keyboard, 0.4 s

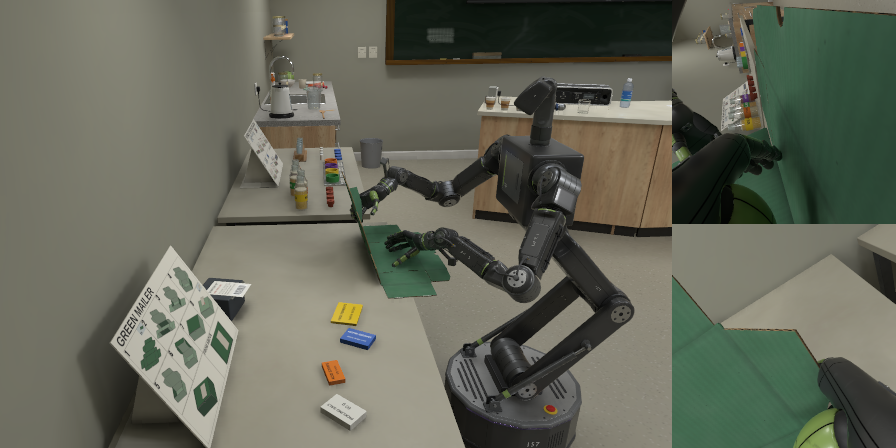R 95 682 1770, -16 43 -89, -92 25 29, 53, tips 15 14 124, 22 82 125, 4 82 126, -12 81 122, -28 81 109. L 191 797 1647, -83 55 0, 3 5 -100, 96, tips 13 12 123, 21 -107 124, 4 -106 125, -13 -107 121, -28 -104 102. Base. Camera 1610, 0 38 93, 100 1 0

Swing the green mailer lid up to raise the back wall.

R> d40 f4 w7 i7 q8 j12 x13 index -1 -2 0 middle 0 -1 -1 L> x7
